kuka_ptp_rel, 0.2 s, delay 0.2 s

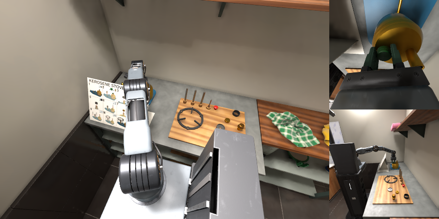R joints 66 76 38 0 66 -79, 313 -583 128, 0 0 -100, 22 -98 0, 33. Torso joints 594. Base. Head -75 52. Camera -40 93 835, 16 -59 -79, -97 -26 0

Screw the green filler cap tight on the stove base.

PTP_REL {A1 0.04, A2 -0.08, A3 0.08, A4 -0.02, A5 0.02, A6 17.40}
GRIP(29.3)
